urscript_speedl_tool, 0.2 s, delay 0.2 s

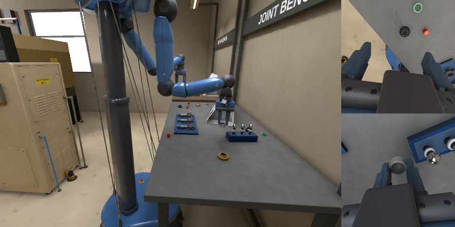R 293 321 818, 0 100 0, 98 0 -21, 29. L 94 191 1518, 0 100 0, 65 0 -76, 94. Base. Camera 424, 0 31 95, 100 0 0

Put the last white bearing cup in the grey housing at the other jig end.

speedl(in_tool([0.206, -0.117, 0.011, 0.01, -0.01, -0.47]), a=5) # right
rq_move(255) # right
speedl(in_tool([0.000, 0.000, 0.000, 0.00, 0.00, 0.00]), a=5) # left
rq_move(0) # left
set_base([0.000, 0.000, 0.00])
